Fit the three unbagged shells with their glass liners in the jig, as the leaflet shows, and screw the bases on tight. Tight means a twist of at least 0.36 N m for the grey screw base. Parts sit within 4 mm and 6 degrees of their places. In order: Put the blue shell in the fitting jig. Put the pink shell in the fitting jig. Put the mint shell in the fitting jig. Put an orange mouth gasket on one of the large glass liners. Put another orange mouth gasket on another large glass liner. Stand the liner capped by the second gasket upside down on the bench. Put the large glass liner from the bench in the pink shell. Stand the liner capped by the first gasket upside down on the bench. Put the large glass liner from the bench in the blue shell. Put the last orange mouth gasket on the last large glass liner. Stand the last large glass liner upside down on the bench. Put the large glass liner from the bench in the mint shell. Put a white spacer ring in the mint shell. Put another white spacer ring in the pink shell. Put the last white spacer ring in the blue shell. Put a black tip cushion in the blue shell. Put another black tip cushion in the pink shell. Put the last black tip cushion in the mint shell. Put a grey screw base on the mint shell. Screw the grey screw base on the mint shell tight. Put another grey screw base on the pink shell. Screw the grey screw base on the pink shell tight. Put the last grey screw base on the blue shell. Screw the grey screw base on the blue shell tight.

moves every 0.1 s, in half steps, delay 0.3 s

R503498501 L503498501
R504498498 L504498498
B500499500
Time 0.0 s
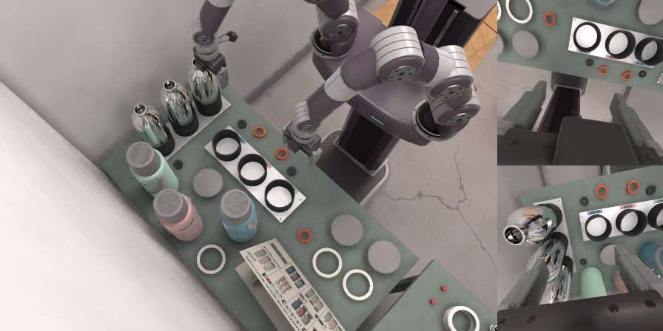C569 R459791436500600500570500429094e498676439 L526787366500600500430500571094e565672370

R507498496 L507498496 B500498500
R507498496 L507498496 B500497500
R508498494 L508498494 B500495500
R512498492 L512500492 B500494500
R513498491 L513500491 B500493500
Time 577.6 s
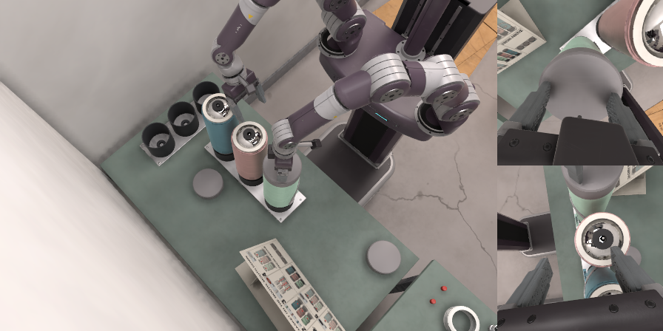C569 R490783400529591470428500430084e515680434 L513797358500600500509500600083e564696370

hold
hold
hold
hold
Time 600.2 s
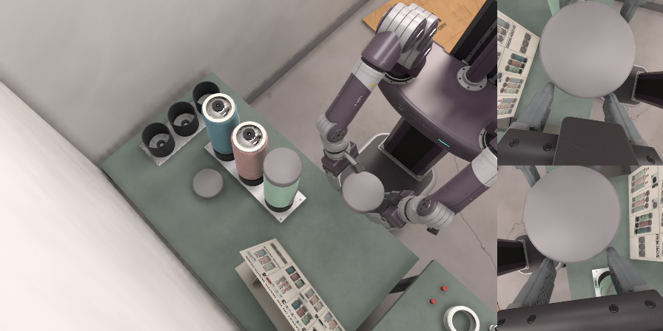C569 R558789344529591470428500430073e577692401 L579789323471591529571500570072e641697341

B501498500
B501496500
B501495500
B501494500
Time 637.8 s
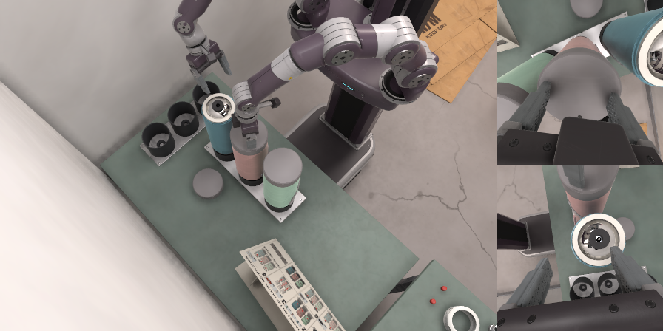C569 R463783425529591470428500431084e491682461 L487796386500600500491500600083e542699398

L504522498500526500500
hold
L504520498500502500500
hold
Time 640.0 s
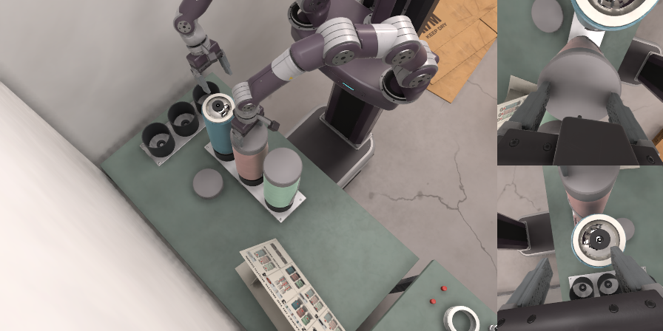C569 R464783426529591469428500430084e492682461 L487797386500600500567500574083e542699398

L504532498500520500500
L504534498500522500500
L504532498500522500500
L504532498500520500500
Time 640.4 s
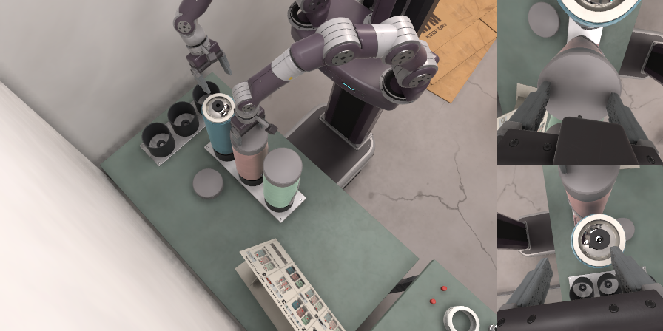C569 R464783425529591469428500430084e492682461 L487797386500600500576500564083e542699398

L504532498500520500500
L504532498500522500500
L504532498500520500500
L502532499500516500500
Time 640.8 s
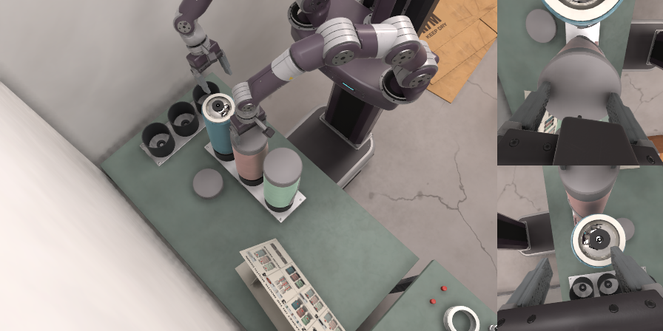C569 R464783425529591469428500430084e492682461 L487797386500600500585500553083e542699398

L502532499500512500500
L504532498500510500500
L504532498500508500500
L504534498500508500500
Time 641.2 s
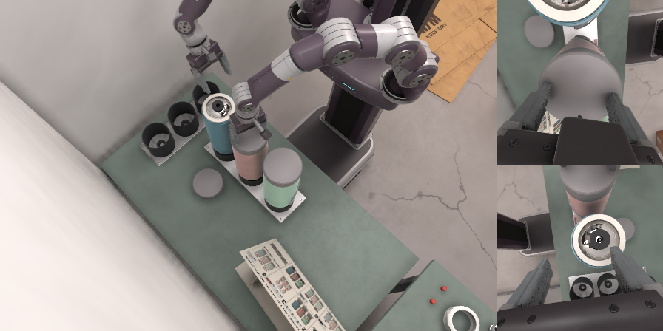C569 R464783425529591469428500430084e492682461 L487797386500600500590500543083e542699398

L502532499500510500500
L504532498500514500500
L504534498500518500500
L504532498500516500500
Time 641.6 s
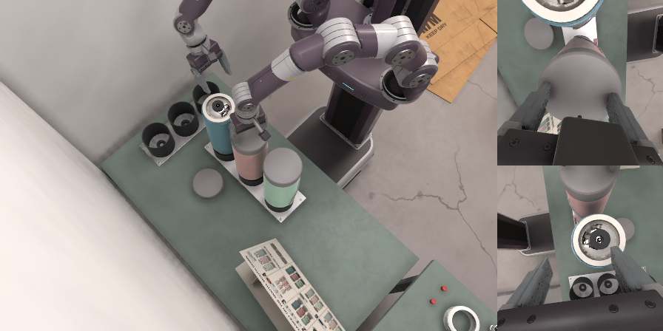C569 R464783426529591469428500430084e492682461 L487797386500600500592500539083e542699398

L502532499500512500500
L502532499500510500500
L504534498500510500500
L504532498500510500500
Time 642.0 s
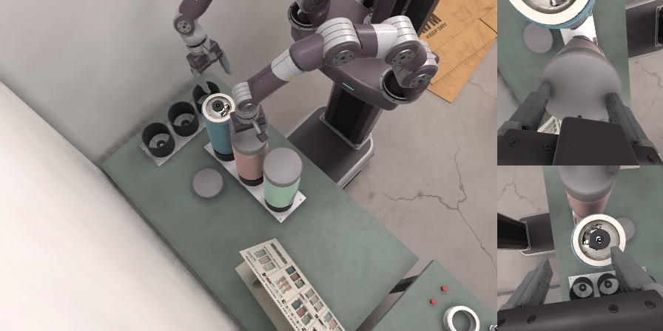C569 R464783426529591469428500430084e492682461 L487797386500600500595500531083e542699398

L504532498500510500500
L502534499500510500500
L502534499500510500500
L504532498500510500500
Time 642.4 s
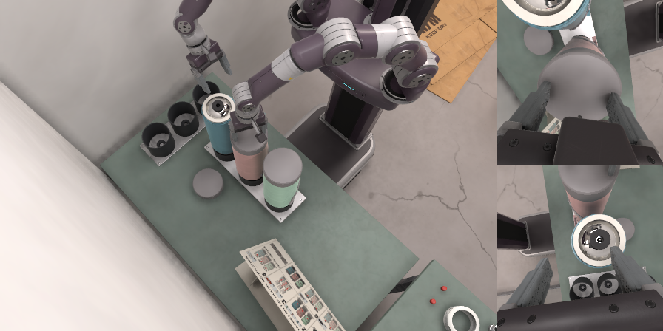C569 R464783426529591469428500430084e492682461 L487797386500600500596500526083e542699398

L504532498500510500500
L502534499500510500500
L502534499500510500500
L504532498500510500500
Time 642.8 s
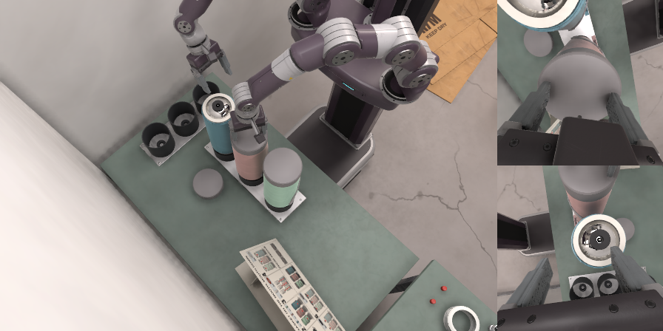C569 R464783425529591469428500430084e492682461 L487797386500600500597500522083e542699398

L504532498500510500500
L502534499500510500500
L502534499500510500500
L504532500500510500500
